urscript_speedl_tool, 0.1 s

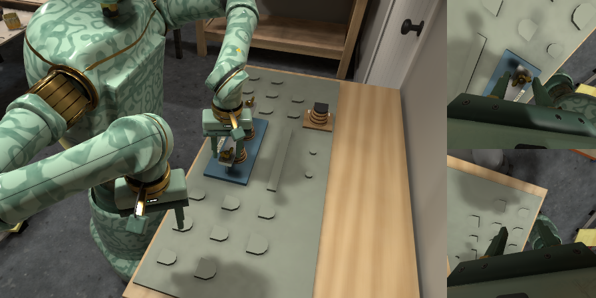R -118 524 334, 0 100 0, -98 0 -20, 60. L 6 584 584, 0 100 0, -100 0 -3, 47. Base. Camera 686, 0 70 71, 100 0 0

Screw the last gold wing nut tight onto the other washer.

speedl(in_tool([0.000, 0.000, 0.000, 0.00, 0.00, 0.00]), a=5) # right
rq_move(117) # right
speedl(in_tool([0.000, 0.000, 0.000, -0.02, 0.00, -1.98]), a=5) # left
rq_move(147) # left
set_base([0.000, 0.000, 0.00])
